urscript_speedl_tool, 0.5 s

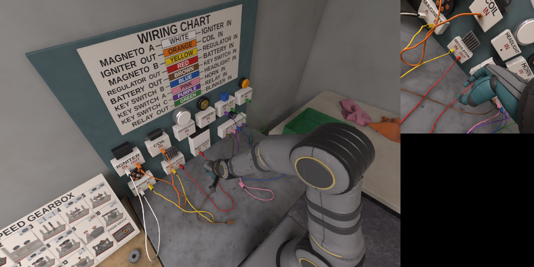R -11 657 433, 2 99 11, -60 -8 79, 12, tips 12 22 104, 13 57 105, 5 36 62. Base. Camera 800, -6 69 72, 100 8 0

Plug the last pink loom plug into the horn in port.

speedl(in_tool([-0.067, -0.048, 0.025, -0.12, -0.33, -0.71]), a=5)
rq_move(217)
set_thumb([0.000, 0.000, 0.000])
set_index([0.000, 0.000, 0.000])
set_middle([0.000, 0.000, 0.000])
set_base([0.000, 0.000, 0.000])
